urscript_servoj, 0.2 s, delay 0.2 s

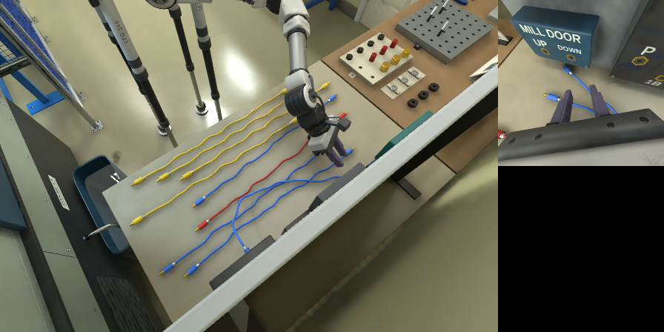R joints -56 88 98 91 136 62 -82, 928 163 74, 66 29 -69, 49 -87 11, 32. Torso joints 674. Base. Camera 1066 -259 769, -35 24 -90, 58 82 -1
servoj([-0.9744, 1.5422, 1.7105, 1.5930, 2.3747, 1.0896, -1.4324])
rq_move(180)
set_torso([0.674])
set_base([0.000, 0.000, 0.0000])

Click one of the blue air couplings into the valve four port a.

servoj([-0.9643, 1.5203, 1.7189, 1.5608, 2.3727, 1.0629, -1.4150])
set_base([0.000, 0.000, 0.0001])
